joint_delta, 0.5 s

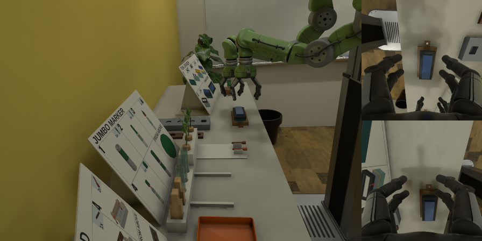R joints 7 -16 40 81 130 133 -56, 438 -240 99, 0 0 -100, -100 0 0, 59, tips 18 -38 146, 18 38 147, -18 38 147, -18 -38 146. L joints -37 -21 65 61 132 132 -10, 391 -36 142, 0 0 -100, 100 1 0, 82, tips 18 49 146, 18 -49 147, -18 -49 147, -18 49 147. Torso joints 820. Base. Camera 525 1157 526, 13 -92 -38, -99 -11 -8

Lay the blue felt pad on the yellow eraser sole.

done
